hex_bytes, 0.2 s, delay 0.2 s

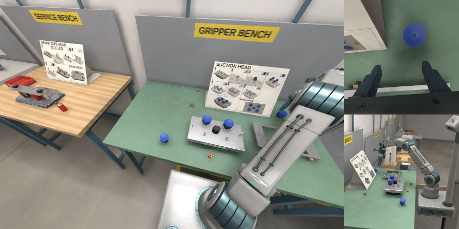R 673 478 453, 3 99 16, 97 1 -25, 66. Base. Head 14 49. Camera 589, 0 75 66, 100 0 0

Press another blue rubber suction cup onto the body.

8A185C8F0800800800668800800800800800
